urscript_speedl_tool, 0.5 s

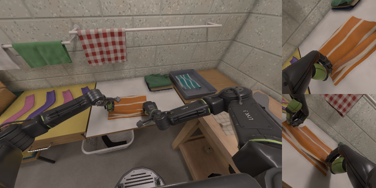R 30 544 377, -12 93 35, -29 -36 88, 0, tips 15 46 121, 22 53 125, 4 55 124, -13 49 122, -27 51 110. L -203 547 382, -1 99 -17, -3 -17 -98, 0, tips 16 -44 122, 21 -58 125, 4 -57 125, -12 -53 122, -27 -55 109. Base. Head -8 45. Camera 587, 0 71 71, 100 0 0

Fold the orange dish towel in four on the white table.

speedl(in_tool([0.000, -0.003, 0.009, -0.01, 0.00, 0.00]), a=5) # right
rq_move(255) # right
set_thumb([0.000, 0.000, 0.000]) # right
set_index([0.000, 0.000, 0.000]) # right
set_middle([0.000, 0.000, 0.000]) # right
set_ring([0.000, 0.000, 0.000]) # right
set_little([0.000, 0.000, 0.000]) # right
speedl(in_tool([0.001, -0.004, 0.009, 0.00, 0.00, 0.00]), a=5) # left
rq_move(254) # left
set_thumb([0.000, 0.000, 0.000]) # left
set_index([0.000, 0.000, 0.000]) # left
set_middle([0.000, 0.000, 0.000]) # left
set_ring([0.000, 0.000, 0.000]) # left
set_little([0.000, 0.000, 0.000]) # left
set_base([0.000, 0.000, 0.000])
set_head([0.00, 0.00])
